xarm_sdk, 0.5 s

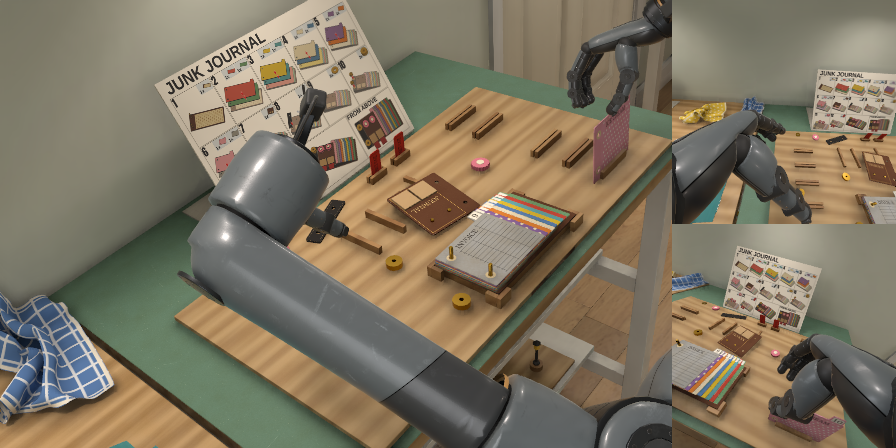R 409 -180 958, 6 40 -92, 98 -19 -2, 35, tips 17 21 123, 26 73 125, 6 73 125, -15 72 121. L 573 377 1087, -2 -61 -79, -98 -12 12, 96, tips 17 13 122, 29 -106 123, 6 -107 125, -18 -107 121. Base. Camera 127 865 1581, 49 -63 -61, -84 -52 -14
right.set_servo_cartesian([409.3, -179.5, 958.3, -178.8, -23.6, 78.6])
right.set_gripper_position(309)
right.move_thumb(17.0, 21.4, 123.4)
right.move_index(25.9, 73.0, 124.6)
right.move_middle(5.6, 72.5, 124.5)
right.move_ring(-14.8, 72.2, 121.0)
left.set_servo_cartesian([573.4, 377.0, 1087.0, 171.3, -36.7, -77.6])
left.set_gripper_position(850)
left.move_thumb(16.9, 12.6, 122.0)
left.move_index(29.1, -106.0, 123.5)
left.move_middle(5.6, -106.9, 124.6)
left.move_ring(-18.0, -107.0, 121.0)
base.move(0.0, 0.0, 0.0)

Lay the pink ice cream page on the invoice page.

right.set_servo_cartesian([396.2, -259.9, 953.9, -176.3, -27.9, 77.8])
right.set_gripper_position(200)
right.move_thumb(17.1, 25.6, 123.1)
right.move_index(25.7, 69.8, 124.4)
right.move_middle(5.6, 69.9, 124.4)
right.move_ring(-14.8, 70.2, 121.1)
left.set_servo_cartesian([573.2, 376.7, 1087.4, 171.4, -36.6, -77.7])
base.move(-0.3, 0.0, 0.0)
